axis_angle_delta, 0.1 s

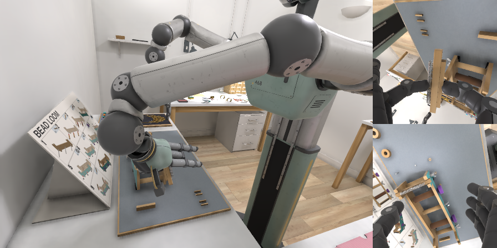R 508 -245 202, 0 0 -100, -91 41 1, 99, tips 0 -59 145, 23 58 147, 0 58 147, -23 58 147. L 559 70 152, -56 -43 -71, 83 -35 -44, 17, tips 0 19 129, 23 -87 141, 0 -16 130, -23 -90 139. Camera 720 466 456, -43 -82 -37, -90 43 9

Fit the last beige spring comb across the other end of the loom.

right position: 0.0 0.0 0.0; gripper: 10.0; thumb: 0.0 0.0 0.0; index: 0.0 0.0 0.0; middle: 0.0 0.0 0.0; ring: 0.0 0.0 0.0
left position: 0.2 -0.1 0.2; rotation: -0.15 0.70 0.70 7.3; gripper: 0.2; thumb: 0.0 -0.2 -0.1; index: 0.0 0.0 0.0; middle: 0.0 0.5 -0.2; ring: 0.0 -0.1 0.0
